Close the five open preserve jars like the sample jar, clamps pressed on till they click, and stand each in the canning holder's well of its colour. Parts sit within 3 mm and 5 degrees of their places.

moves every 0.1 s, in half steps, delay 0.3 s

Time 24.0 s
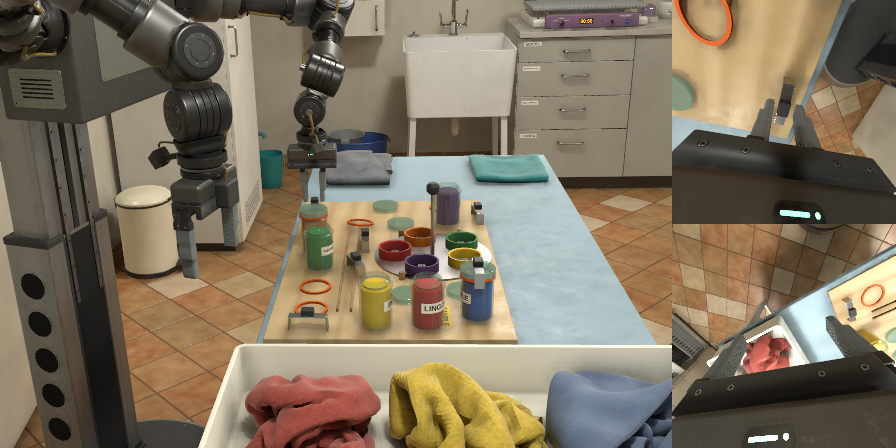C521 R451617519500600500535500594110e404507510 L482657695500600500400500503028e494556745

L500500500500498500479
hold
L500500500500500500500
hold
hold
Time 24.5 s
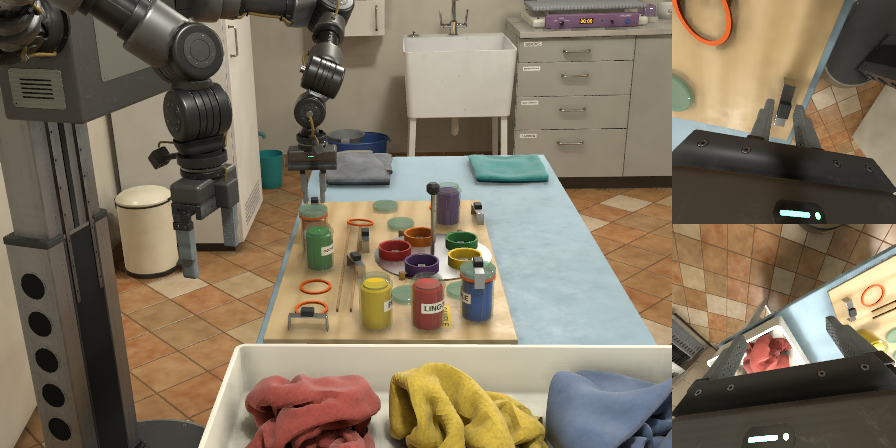C521 R451617519500600500535500594110e404507510 L482658695500600500400500502025e494556745

hold
L500494500
L499482498
L498464488
L499444467e518460468
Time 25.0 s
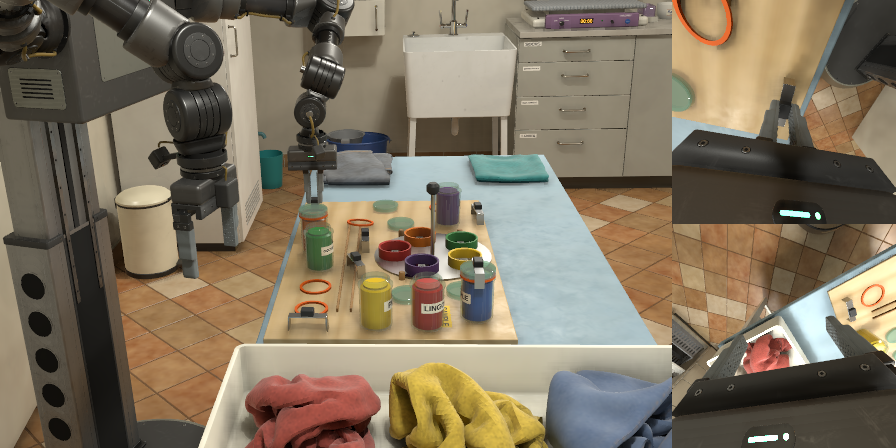C521 R451617519500600500535500594110e404507510 L482658695500600500400500503015e494556745

L501434443500502500500e525454442
L502432419e529450415
L501436402500504500500
L502442396
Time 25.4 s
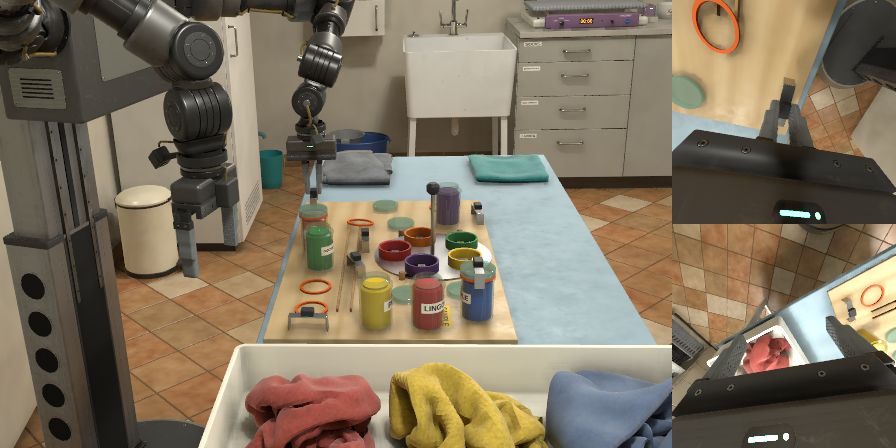C521 R451617520500600500535500594110e404507510 L482650691500600499400500503015e496552743

L503448398501504502500
L505452394
L505456394500502500500
L503464392499502498500
